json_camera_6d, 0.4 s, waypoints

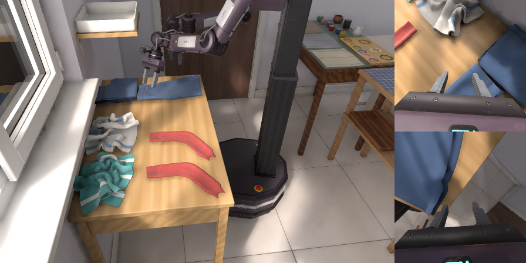R -117 -389 1600, 0 69 72, -74 -49 46, 55. L -230 -230 1406, -26 93 25, -73 -36 58, 55. Base. Camera 1577, 0 -77 -64
{"right": {"position": [-0.117, -0.389, 1.600], "rotation": [-0.674, 0.533, -0.511, -0.738, -0.489, 0.465], "gripper": 0.055}, "left": {"position": [-0.230, -0.230, 1.406], "rotation": [-0.627, 0.034, -0.779, -0.735, -0.359, 0.576], "gripper": 0.055}, "base": [0.000, 0.000, 0.000]}

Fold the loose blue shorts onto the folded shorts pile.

{"right": {"position": [-0.117, -0.390, 1.599], "rotation": [-0.680, 0.533, -0.504, -0.733, -0.494, 0.467], "gripper": 0.055}, "left": {"position": [-0.229, -0.230, 1.406], "rotation": [-0.626, 0.035, -0.779, -0.735, -0.359, 0.575], "gripper": 0.055}, "base": [0.008, -0.068, 0.178]}
